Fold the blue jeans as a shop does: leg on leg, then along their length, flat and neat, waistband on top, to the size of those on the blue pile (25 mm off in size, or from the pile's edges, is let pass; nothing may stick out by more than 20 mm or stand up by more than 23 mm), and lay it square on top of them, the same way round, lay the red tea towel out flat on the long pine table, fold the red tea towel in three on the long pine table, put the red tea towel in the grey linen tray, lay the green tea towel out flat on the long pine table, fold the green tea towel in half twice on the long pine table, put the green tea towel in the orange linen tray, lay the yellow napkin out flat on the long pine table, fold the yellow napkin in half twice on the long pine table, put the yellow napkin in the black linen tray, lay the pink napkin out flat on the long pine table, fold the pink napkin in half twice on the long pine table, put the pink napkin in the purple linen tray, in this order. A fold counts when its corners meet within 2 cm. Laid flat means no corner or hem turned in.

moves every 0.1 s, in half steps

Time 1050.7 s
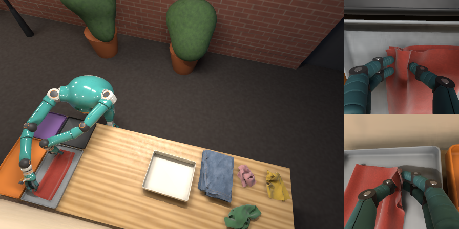C561 R253909301511572431402519505000t500489647i512507647m488505648e232865415 L277914376500600500596500474031t500524645i512476647m488476647e342857414

hold
Li500497500
Lt500502500
Li500498500
hold
L496502501t500508500i500491500m500493500
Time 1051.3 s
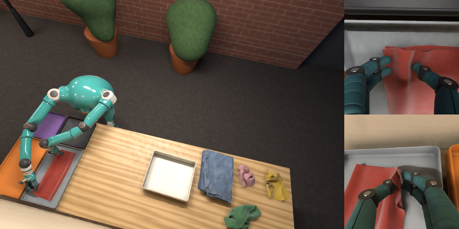C561 R253909301511572431402519505000t500489647i512507647m488505648e232865415 L277914376500600500596500474039t500529646i512472647m488473647e342857415

L492502501t500512500i500487500m500490500
L490502503t500513499i500487500m500490500
L490502503t500509499i500490500m500492500
L490502503t500506499i500494499
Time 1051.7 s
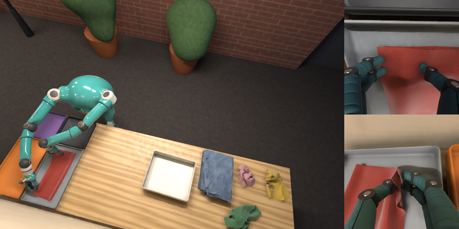C561 R253909301511572431402519505000t500489647i512507647m488505648e232865415 L275914377500600500596500474063t500542645i512460646m488463647e340857416

Lt500502500m500498500
Lt500492500i500506500m500506499
Lt500482498i500514499m500513498
Lt500474495i500521497m500519496
